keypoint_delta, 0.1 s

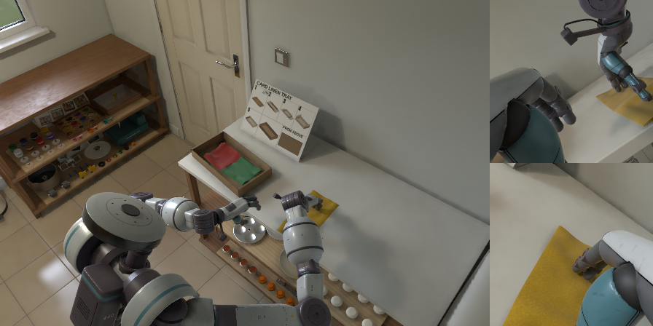R 192 1475 1122, 1 100 1, 70 -2 72, 119, tips 21 -13 151, 30 130 154, 5 130 154. L -57 1421 1100, 44 83 35, -65 56 -52, 61, tips 21 -17 153, 30 -99 155, 6 -99 154. Base. Camera 2293, -4 71 71, 100 6 0

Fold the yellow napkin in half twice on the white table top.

R501502498494499504502501496t501501500i500500500m500499501 L500500500498503498504498502t500500500i500500500m500500500 B500500500
